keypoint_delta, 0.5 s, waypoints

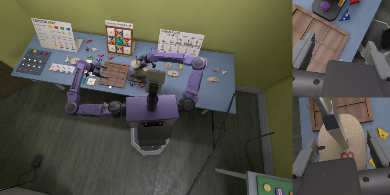R -87 1086 732, -70 71 13, 18 0 98, 88. L -345 1083 649, 70 71 11, 16 0 -99, 89. Base. Camera 1331, -1 93 36, 100 1 0

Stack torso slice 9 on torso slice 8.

R525485496498500494500500505 L500500500 B500500500
